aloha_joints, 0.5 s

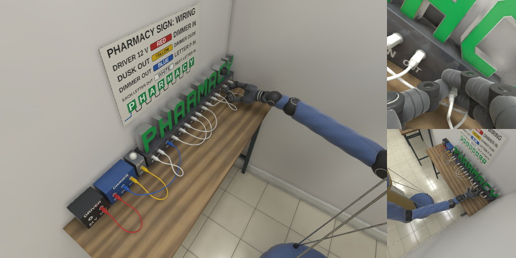R joints -5 9 17 99 -15 -19 66, 818 -480 880, 96 -8 -25, 8 -82 56, 0, tips 0 -12 175, 15 -3 174, -15 12 178. Torso joints 880. Base. Camera 427 470 1608, 38 -58 -72, -83 -56 1
[-0.084, 0.160, 0.300, 1.722, -0.255, -0.325, 1.158, 0.00, 0.000, -0.012, 0.175, 0.015, -0.003, 0.174, -0.015, 0.012, 0.178, 0.880, 0.000, 0.000, 0.000]

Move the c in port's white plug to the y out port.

[-0.079, 0.176, 0.342, 1.757, -0.314, -0.364, 1.264, 0.00, 0.000, 0.011, 0.162, 0.015, -0.016, 0.167, -0.015, -0.011, 0.167, 0.880, 0.000, 0.000, 0.000]
